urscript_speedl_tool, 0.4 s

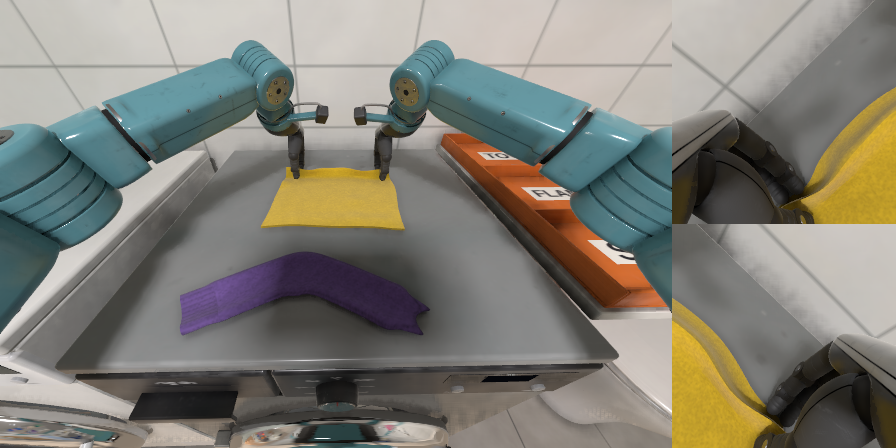R 106 243 483, 0 100 -1, 0 1 100, 18, tips 15 27 125, 21 61 125, 4 60 125. L -91 243 492, 0 100 -1, 1 -1 -100, 16, tips 15 -27 125, 21 -57 126, 4 -59 125. Base. Head 0 40. Camera 260, 0 64 77, 100 0 0

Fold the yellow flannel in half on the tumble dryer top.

speedl(in_tool([0.000, 0.001, -0.001, 0.00, 0.00, 0.00]), a=5) # right
rq_move(255) # right
set_thumb([0.000, 0.016, 0.003]) # right
set_index([0.000, -0.016, 0.001]) # right
set_middle([0.000, -0.015, 0.001]) # right
speedl(in_tool([0.000, 0.000, 0.000, 0.00, 0.00, 0.00]), a=5) # left
rq_move(255) # left
set_thumb([0.000, 0.004, -0.002]) # left
set_index([0.001, 0.015, -0.004]) # left
set_middle([0.000, 0.012, 0.001]) # left
set_base([0.000, 0.000, 0.000])
set_head([0.00, 0.00])
